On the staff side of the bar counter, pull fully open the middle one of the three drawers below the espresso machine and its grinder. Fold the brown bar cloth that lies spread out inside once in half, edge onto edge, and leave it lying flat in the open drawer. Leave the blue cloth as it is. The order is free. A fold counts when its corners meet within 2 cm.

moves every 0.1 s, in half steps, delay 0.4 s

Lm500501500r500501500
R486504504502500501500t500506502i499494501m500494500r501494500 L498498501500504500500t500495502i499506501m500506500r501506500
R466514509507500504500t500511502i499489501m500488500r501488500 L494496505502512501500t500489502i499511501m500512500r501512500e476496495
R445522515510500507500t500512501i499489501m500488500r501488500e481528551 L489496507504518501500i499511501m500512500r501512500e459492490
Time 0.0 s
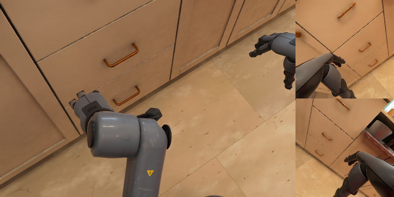C565 R581675352500600500445500584096t517487622i529606624m506607625r482607621e667592289 L475671316500600499554499416096t517513622i529394623m506393625r482393621e489666218

R432526519512500508500t500512500i499488500m500488500r501489500 L488494507504522499500t500489500i499512500m500512500r501512500e455490489
R425528522514500510500t500510500i499488500m500488500r501488500 L488494507502526499500t500490500i499512500m500512500r501512500
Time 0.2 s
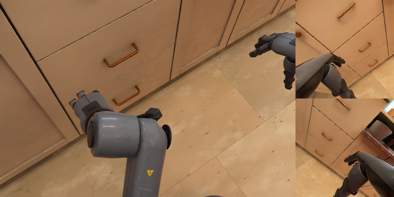C565 R581675352500600500445500584096t517487622i529606624m506607625r482607621e667592289 L475671316500600499554499416096t517513622i529394624m506394625r482394621e489666218

R413534524515500513500t500511500i499489500m500488500r501488500 L485492508504528499500t500490500i499511500m500512500r501512500
R405538524517500513500t500513500i499489500m500488500r501488500 L485490510504530499500t500488500i499511500m500512500r501512500
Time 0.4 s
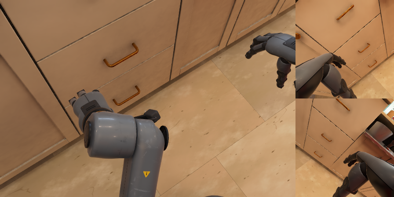C565 R576677353498600503445497584086t517495624i528597625m506599625r483598621e665594292 L474670316499600500550500413086t517505624i528403625m506402625r483402621e487666217

R399538524517500511500t500511500i499489500m500488500r501488500 L482490511504532499500t500489500i500505500m500505500r500505500
R399538524517500511500t500510500i500495500m500495500r500495500 L482492511506532500500i500505500m500505500r500505500
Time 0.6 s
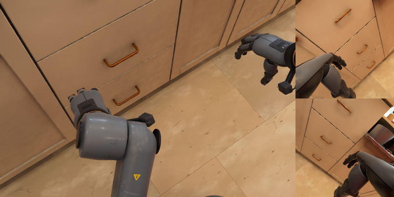C565 R569679356496600508445491583073t517502624i528590625m506592625r483592621e663598299 L473670317500600501542501409074t517499624i528410625m506408625r483409621e482665216

R399538524519500514500t500502500i499495500m500495500r500495500 L483492509506532500500t500497500i500503500r500502500
R400540522519498514500t500502500m500497500r500497500 L483490509504532501500t500502500i500501500m500501500r500501500
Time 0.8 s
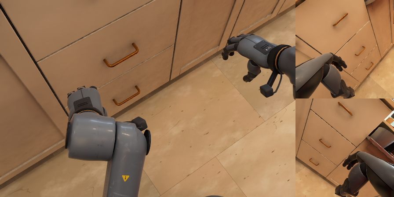C565 R559683359492599513446484583059t517508624i527583625m506584625r484584621e659611302 L471669318500600503532503405060t517493624i527417625m506416625r484417621e479664215

R401540525517500513500t500499500i500499500m500499500 L483490509504532501500t500499500i500501500m500501500r500501500
R402540527517500513500t500508498i500495499m500498499e409572492 L483492509504532499500t500489498i499507499m500504499
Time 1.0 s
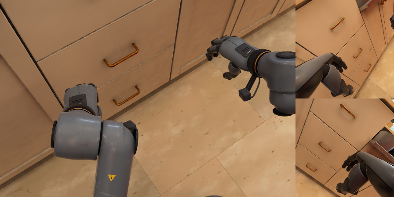C565 R548687362488597520447477581045t517516624i526576625m506577625r485577621e653626303 L469668320501600504520504402049t517486624i526421625m506420625r485421621e476663215

R403540525519500514500t500503500i500499500m500499500e405562491 L482492511504532499500t500498500i500501500m500501500
R403540525519500512500t500506499i500496499m500498499e401554487 L482492511504532499500i500499500
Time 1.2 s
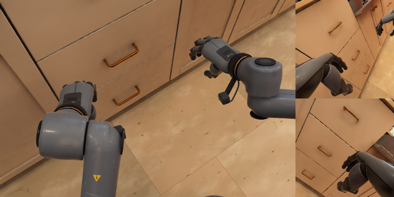C565 R537691365483595526448469579041t517518624i526575625m506575625r485575621e645638303 L467667321501600506508506401045t517484624i526423625m506422625r485422621e473662215

R403542525517500511500t500498500i500502500m500500501e397546488 L483492509504532499500
R405540526517500513500i500501500e395532494 L483492509504530499500
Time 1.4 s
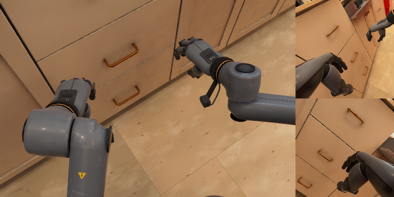C565 R527696368479592532449462577039t517518624i526574625m506574625r485573621e635647303 L466666322501600507496507400045t517485624i526423625m506423625r485423621e470660215

R405540524517500513500t500498501e396518505 L484490512506530500500
R413540520515500513500e403502519 L485492510504528499500
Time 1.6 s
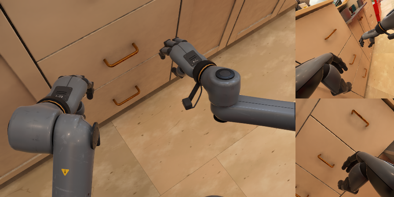C565 R516700371475589539451454574034t517522623i526572625m506573624r485573621e625654302 L464665323503600509484509402038t517480623i526426625m506424624r485423621e467659216

R428532516512500510500 L488494507502524501500
R450522514508500507500 L490496505502516501500
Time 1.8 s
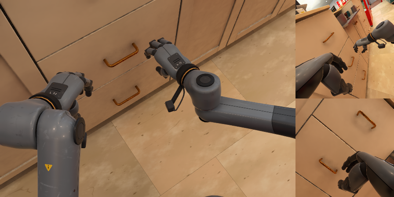C565 R505704374472585544453447571033t517522623i526571624m506573625r485573621e614658301 L462664324504599510472511405043t517483624i526424625m506424625r485423621e464657217

R477512508 L495498503502508501500
L500498500
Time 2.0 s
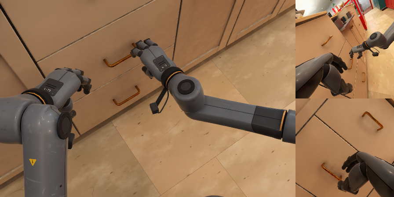C565 R495708377468581550455441567036t517521623i526572624m506573625r485573621e603661302 L460663326505599512462513409043t517483624i526423625m506423625r485423621e462655219

hold
R502500501
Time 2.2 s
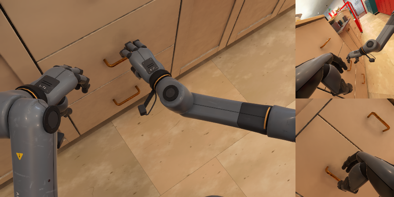C565 R488711379465577553457437564035t517521624i526572624m506573625r485573621e593660305 L459663326506599512454513412043t517483624i526423625m506423625r485423621e459653221

hold
Rt500502499m500498499r500498500
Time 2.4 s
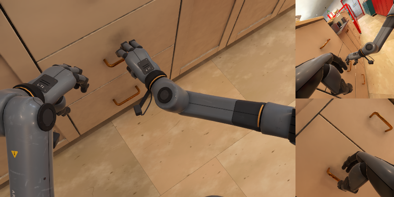C565 R486712379465576554458436564035t517521624i526572624m506573625r485573621e589658306 L458663327506599512452514413043t517483624i526423625m506423625r485423621e459652221

R493514510t500506499i500496500m500494499r500495500
R485534523t500506500r500495500
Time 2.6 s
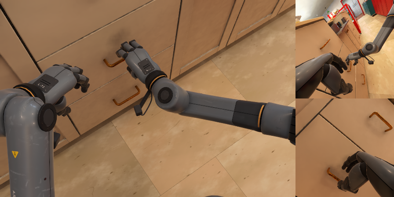C565 R486712379465577554458436564035t517521624i526572624m506573625r485573621e589659306 L459662327506599512453514413043t517483624i526423625m506423625r485423621e459652221

R478544531t500504500i500496500m500495500r500495500
R478546531t500503500i500496500m500496500r500494500
R485530523t500503500i500496500m500496500r500494500
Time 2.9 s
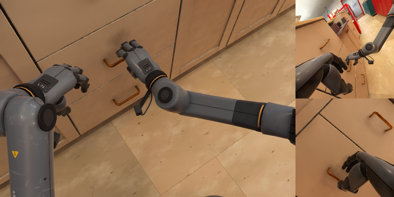C565 R486712379465577554458436564035t517521624i526572624m506573625r485573621e589659306 L459662327506599512453514413043t517483624i526423625m506423625r485423621e459653221

R495510511t500503500i500496500m500495500r501494500
Rt500503500i500496500m500496500r501494500
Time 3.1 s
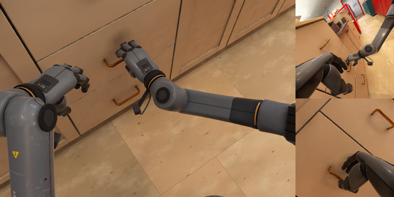C565 R485715382465577554458436564027t517526623i526570625m506569624r485569621e585657309 L459662327506599512453514413043t517483624i526423625m506423625r485423621e459653221

Rt500504500i500496500m500496500r501494500
Rt500504500i500495500m500496500r501494500
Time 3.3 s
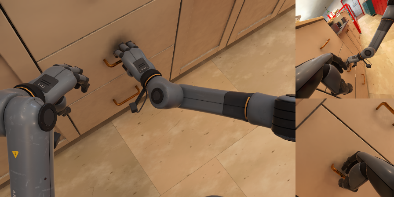C565 R482720385465576554458436564023t517527623i525568625m506566624r486566621e577653311 L459662327506599512453514413043t517483624i526423625m506423625r485423621e459653221

Rt500504500i500495500m500496500r501494500
Rt500504500i500495500m500496500r500495500
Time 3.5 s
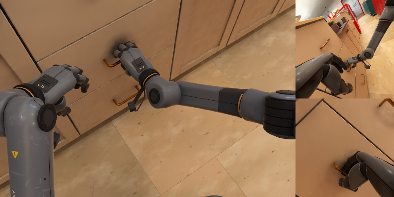C565 R481722386465576554458435564018t517529623i525565625m506563624r486562621e574652312 L459662327506599512453514413043t517483624i526423625m506423625r485423621e459653221

Rt500504500i500495500m500496500r500498499
Rt500504500i500495500m500496500r500499499
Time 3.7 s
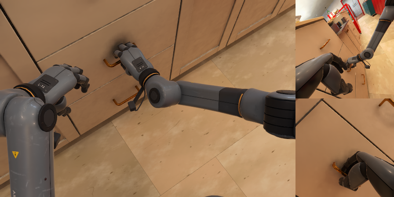C565 R482722386465577554458436564014t517531623i525563625m506560624r486558621e574652312 L459662327506599512453514413043t517483624i526423625m506423625r485423621e459653221

Rt500504500i500495500m500496500
Rt500502499i500499499m500501500
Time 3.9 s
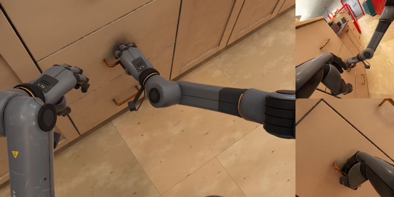C565 R482722386465577554458436564009t517533623i525560625m506558624r487555622e574652312 L459662327506599512453514413043t517483624i526423625m506423625r485423621e459653221

Rt501515494i499493496m500498498r500497499
R501500498t503526488i499487493m500495496r500495498
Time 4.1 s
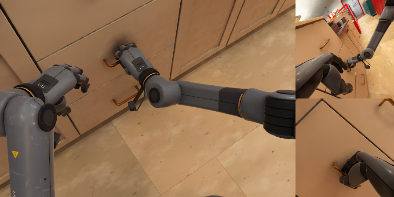C565 R482722387465577554458436564004t517536624i524557625m506556624r487554622e574652312 L459662327506599512453514413043t517483624i526423625m506423625r485423621e459653221

R511500484t504531484i499484492m500492496r500494497
R523496463t504528486r501493497
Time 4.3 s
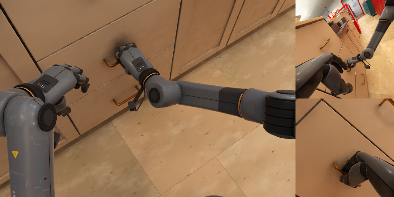C565 R482722386465577554458436564000t517537624i524554625m506553624r487554621e574652312 L459662327506599512453514413043t517483624i526423625m506423625r485423621e459653221

R541492439t504525487i499484492
R553492420501500502500
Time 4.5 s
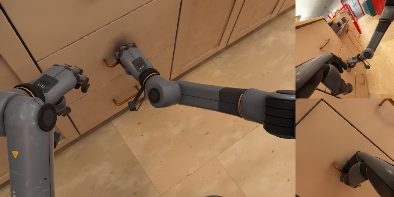C565 R482722386465577554458436564000t517538623i524553624m506553624r487554621e574652312 L459662327506599512453514413043t517483624i526423625m506423625r485423621e459653221

R561492407i499483492
R564492404
